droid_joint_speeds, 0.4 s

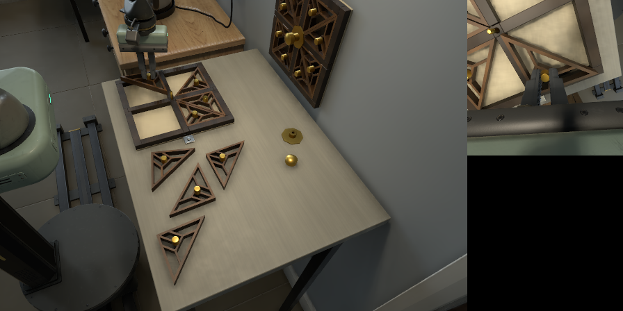R joints -36 23 -21 130 12 33 113, 389 97 874, -6 -5 -100, -95 31 4, 11. Torso joints 505. Camera 309 -608 1403, 27 56 -79, 92 -39 4

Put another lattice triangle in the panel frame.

[0.01, 0.05, 0.02, -0.01, 0.03, -0.03, -0.01, 1.00, 0.000]
